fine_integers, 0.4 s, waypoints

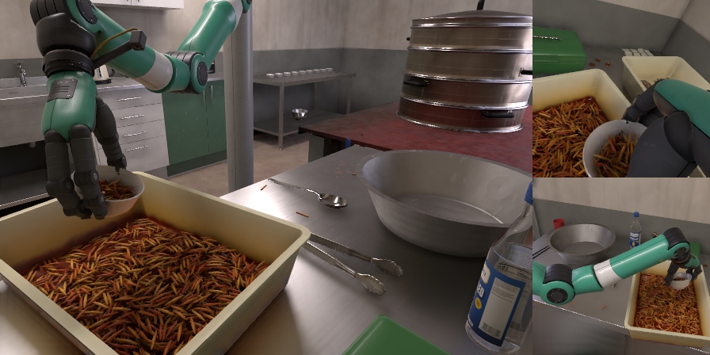R 877 -113 181, -5 18 -98, 100 5 -4, 81, tips 22 8 153, 30 113 155, 6 107 154. Camera 1326 121 390, -92 0 -39, 0 100 1
87684,-11298,18117,-20507,-21564,-1524,8129,2207,838,15323,2965,11313,15453,554,10701,15443

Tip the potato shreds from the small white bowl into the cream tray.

87710,-11015,18203,-21214,-23400,2034,6625,2293,2438,15311,2979,10377,15550,595,10117,15368
